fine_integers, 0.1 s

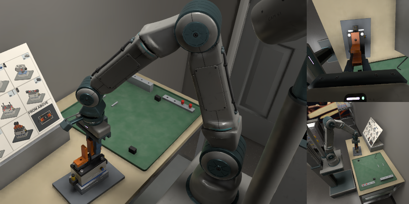R 423 141 150, 0 0 -100, 99 -14 0, 21. Base. Camera -101 662 922, 41 -67 -62, -81 -58 8
42275,14114,14978,23718,20585,-71,2142,0,0,0

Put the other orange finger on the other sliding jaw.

42138,14138,14669,23720,20586,-70,0,-5,11,-1
